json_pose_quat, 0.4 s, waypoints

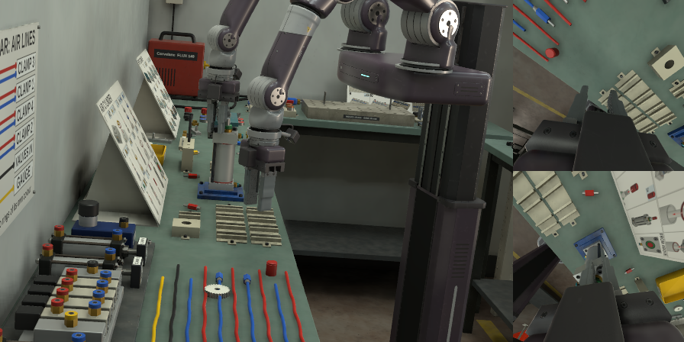R 471 -91 182, 0 0 -100, 87 -50 0, 17. L 473 339 111, 0 0 -100, 34 -94 0, 39. Base. Camera 930 1868 543, -27 -93 -22, -96 26 9
{"right": {"position": [0.471, -0.091, 0.182], "rotation": [0.001, 0.865, 0.502, 0.000], "gripper": 0.017}, "left": {"position": [0.473, 0.339, 0.111], "rotation": [0.002, 0.985, 0.173, 0.000], "gripper": 0.039}, "base": [0.000, 0.000, 0.000]}

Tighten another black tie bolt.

{"right": {"position": [0.470, -0.091, 0.182], "rotation": [0.001, 0.787, 0.618, -0.001], "gripper": 0.000}, "left": {"position": [0.473, 0.338, 0.111]}, "base": [0.000, -0.001, 0.000]}
